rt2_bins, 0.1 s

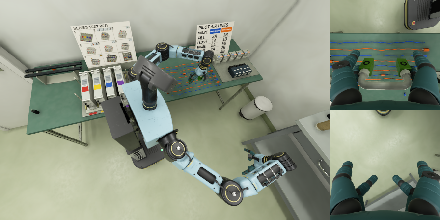R 489 -494 168, -6 6 -100, 74 68 0, 112, tips 19 -74 128, 19 73 128, -19 25 130, -19 -25 130. L 544 174 178, 0 0 -100, -98 17 0, 109, tips 19 66 131, 19 -60 132, -19 -62 129, -19 62 129. Base. Camera -52 -259 966, 27 34 -90, 89 -45 9

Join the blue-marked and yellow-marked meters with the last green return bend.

0 128 128 128 128 128 128 0 128 128 128 128 128 128 128 128 128 128 128 128 128 128 128 128 128 128 6 128 128 128 128 128 128 128 128 128 128 128 128 102 133 128
